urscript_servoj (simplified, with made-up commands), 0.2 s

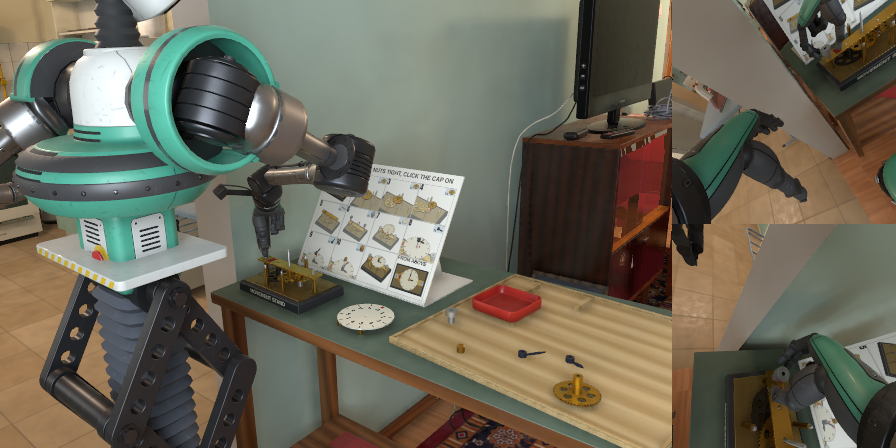R joints 64 2 -95 78 42 -48 38, 411 198 918, 1 0 -100, 62 79 0, 35, tips 15 22 124, 23 73 125, 6 72 126, -10 40 63, -21 40 56. L joints -57 20 37 139 45 -54 -8, 229 381 942, 0 1 -100, -100 0 0, 96, tips 15 12 123, 21 -106 124, 4 -106 125, -13 -107 122, -28 -104 102. Torso joints 395. Base. Camera -470 -890 1390, 69 66 -29, 68 -73 -5
right: servoj([1.1132, 0.0381, -1.6561, 1.3667, 0.7291, -0.8380, 0.6650])
right: rq_move(162)
right: set_thumb([0.015, 0.022, 0.124])
right: set_index([0.023, 0.073, 0.125])
right: set_middle([0.006, 0.072, 0.126])
right: set_ring([-0.010, 0.040, 0.063])
right: set_little([-0.021, 0.040, 0.056])
left: servoj([-0.9907, 0.3539, 0.6463, 2.4207, 0.7936, -0.9382, -0.1377])
left: rq_move(0)
left: set_thumb([0.015, 0.012, 0.123])
left: set_index([0.021, -0.106, 0.124])
left: set_middle([0.004, -0.106, 0.125])
left: set_ring([-0.013, -0.107, 0.122])
left: set_little([-0.028, -0.104, 0.102])
set_torso([0.395])
set_base([0.000, 0.000, 0.0000])

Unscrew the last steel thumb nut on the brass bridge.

right: servoj([1.0426, -0.0118, -1.6150, 1.3832, 0.4773, -1.0571, 1.0514])
right: rq_move(185)
right: set_thumb([0.015, 0.027, 0.124])
right: set_index([0.023, 0.068, 0.125])
right: set_middle([0.006, 0.066, 0.126])
right: set_ring([-0.010, 0.040, 0.066])
right: set_little([-0.022, 0.039, 0.059])
